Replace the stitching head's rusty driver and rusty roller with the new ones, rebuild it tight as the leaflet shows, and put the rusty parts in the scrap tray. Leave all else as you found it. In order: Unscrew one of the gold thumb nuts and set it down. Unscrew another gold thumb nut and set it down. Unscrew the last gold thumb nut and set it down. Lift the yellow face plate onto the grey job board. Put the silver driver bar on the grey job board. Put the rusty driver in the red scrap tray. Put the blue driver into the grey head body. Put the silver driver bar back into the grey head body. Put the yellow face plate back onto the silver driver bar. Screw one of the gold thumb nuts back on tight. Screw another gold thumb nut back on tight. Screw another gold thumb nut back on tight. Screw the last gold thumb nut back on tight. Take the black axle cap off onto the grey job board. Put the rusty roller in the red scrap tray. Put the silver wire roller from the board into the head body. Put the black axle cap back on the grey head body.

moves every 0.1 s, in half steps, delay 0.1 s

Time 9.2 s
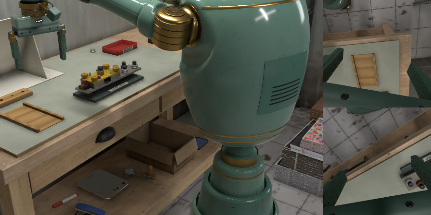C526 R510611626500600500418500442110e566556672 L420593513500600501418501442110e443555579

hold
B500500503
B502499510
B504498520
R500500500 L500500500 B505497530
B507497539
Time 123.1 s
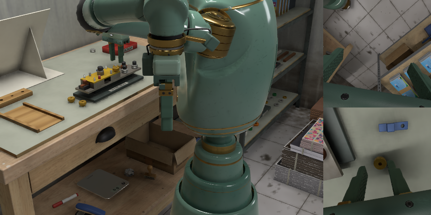C526 R452643664500600500432500573035e503570712 L501593437499600501499501400110e462555494

R504460454500606500500
R506472448500606500500
R506480442499606498500
R505484440499608498500
R507488439500606500500
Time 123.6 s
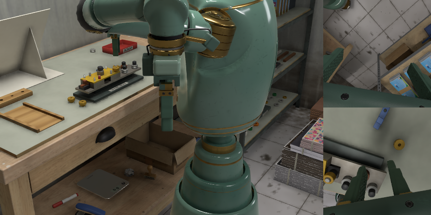C526 R453634650500600501524499597035e494568707 L501593437499600501499501400110e462555494

R507492437498606501500e458500471
R507494435498606501500
R507494435500606500500
R508496432500608500500
R506498433500608500500
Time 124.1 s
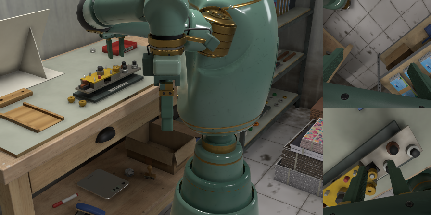C526 R455632632500600501595500532035e481570698 L501593437499600501499501400110e462555494

R506500433498606501500
R506500446498586501500
R504500471498546501500e482506480
R502500490500518500500
hold
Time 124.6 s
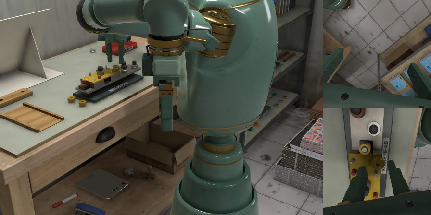C526 R456632619500600501593501463035e473574689 L501593436499600501499501400110e462555494

hold
hold
R503518501
R501534502
R500528500
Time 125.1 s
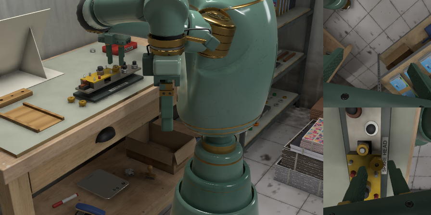C526 R456635619500600501592500462035e473576689 L501593436499600501499501400110e462555494

R500512500
hold
hold
R500500500500500500478
hold
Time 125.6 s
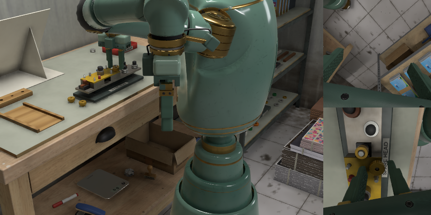C526 R456637619500600501592500462023e473577689 L501593437499600501499501400110e462555494

hold
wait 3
R500500500500454500500
R500500500500408500500
R502500499500390500500
R502500499500390500500
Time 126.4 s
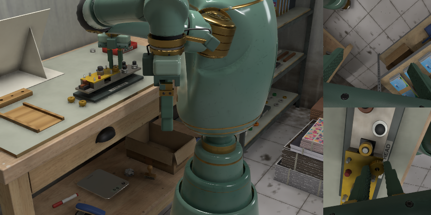C526 R456637619500600501600500504023e473574689 L501593437499600501499501400110e462555494

R502500499500388500500
R502500499500388500500e500472496
R502500499502388499500
R502500499502388499500
R502500499501390497500
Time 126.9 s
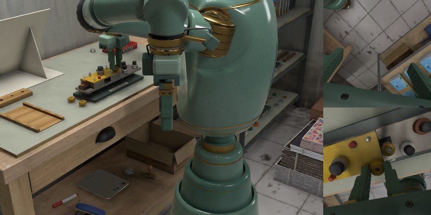C526 R456637619499600500546500589023e473567688 L501593437499600501499501400110e462555494

R502500499501390497500
R502500499500388500500
R502500499500388500500
R502500499500390500500e500474496
R503500501500388500500
